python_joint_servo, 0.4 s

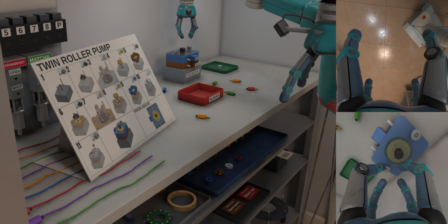R joints 88 86 -91 37 107 -95 22, 420 -720 187, -1 0 -100, 59 -81 0, 35, tips 0 -24 123, 24 0 123, 0 24 123, -24 0 123. L joints 88 69 -50 104 -72 112 -30, 418 280 265, 0 0 -100, 0 -100 0, 126, tips 0 73 123, 73 0 123, 0 -73 123, -73 0 123. Torso joints 407. Base. Camera 809 845 484, -18 -91 -37, -98 19 1
right.servo_j([1.544, 1.502, -1.595, 0.638, 1.875, -1.666, 0.385])
right.gripper.move(0.035)
right.move_thumb(0.000, -0.024, 0.123)
right.move_index(0.024, 0.000, 0.123)
right.move_middle(0.000, 0.024, 0.123)
right.move_ring(-0.024, 0.000, 0.123)
left.servo_j([1.534, 1.205, -0.865, 1.824, -1.251, 1.955, -0.520])
left.gripper.move(0.126)
left.move_thumb(0.000, 0.073, 0.123)
left.move_index(0.073, 0.000, 0.123)
left.move_middle(0.000, -0.073, 0.123)
left.move_ring(-0.073, 0.000, 0.123)
torso.move(0.407)
base.move(0.000, 0.000, 0.000)

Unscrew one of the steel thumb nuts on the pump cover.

right.servo_j([1.559, 1.526, -1.688, 0.656, 1.935, -1.623, 1.101])
right.move_index(0.025, 0.000, 0.123)
right.move_middle(0.000, 0.025, 0.123)
right.move_ring(-0.025, 0.000, 0.123)
left.servo_j([1.532, 1.205, -0.866, 1.826, -1.253, 1.953, -0.520])
torso.move(0.408)
